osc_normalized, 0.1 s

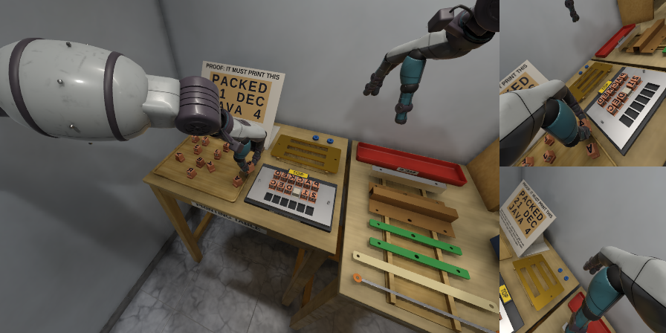R 685 -369 254, 0 0 -100, 100 0 0, 119, tips 21 -14 152, 30 130 154, 6 130 154. L 646 -24 90, 2 -1 -100, -70 72 -2, 4, tips 21 -41 153, 24 -75 155, 9 -56 78. Base. Head -3 46. Camera 243 -4 490, 70 -3 -72, -5 -100 0

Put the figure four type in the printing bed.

[0.000, 0.000, 0.000, 0.000, 0.000, 0.000, -1.00, 0.000, 0.000, 0.000, 0.000, 0.000, 0.000, 0.000, 0.000, 0.000, -0.078, -0.048, 0.001, -0.013, -0.011, 0.110, 1.00, 0.000, 0.000, 0.000, 0.000, 0.000, 0.000, 0.000, 0.000, 0.000, 0.000, 0.000, 0.000, 0.000, 0.000]
